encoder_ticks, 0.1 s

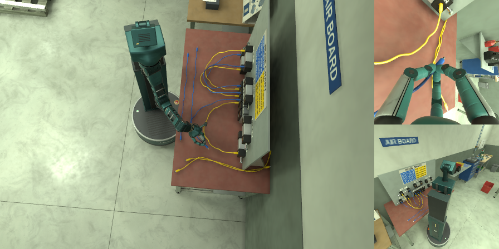R joints -17 12 105 40 -94 41, 530 240 119, 69 40 -60, 70 -59 40, 0, tips 0 -10 153, 5 3 152, -9 5 154. Torso joints 712. Base. Camera 973 -48 2122, -29 10 -95, 25 97 3
1853,2186,3237,2499,977,2519,0,0,-10,153,5,3,152,-9,5,154,712,0,0,2048

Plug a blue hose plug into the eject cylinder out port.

1841,2201,3210,2513,964,2484,0,0,-2,150,-2,-1,148,1,-1,148,712,0,0,2048
